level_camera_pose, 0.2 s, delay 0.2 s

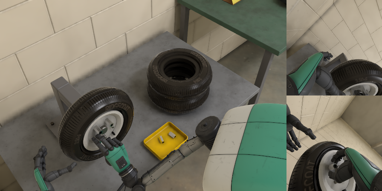R -201 952 643, -66 1 75, -6 -100 -4, 30, tips 15 24 124, 24 69 126, 7 70 125, -10 40 62, -22 39 56. L -329 934 576, 48 1 88, 88 -1 -48, 96, tips 15 21 118, 21 -115 119, 4 -115 120, -13 -116 117, -28 -113 96. Base. Camera 1208, -3 74 67, 100 4 0
R450738411434501575494400496030t500500500i500500500m500500500r500500500l500500500 L418733394548501588588499452096t500500500i500500500m500500500r500500500l500500500 B500500500

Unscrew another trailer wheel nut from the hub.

R450738411434501575560440553029t500501500i500499499r500500503l501500502 Lt500499500m500501500l500501500
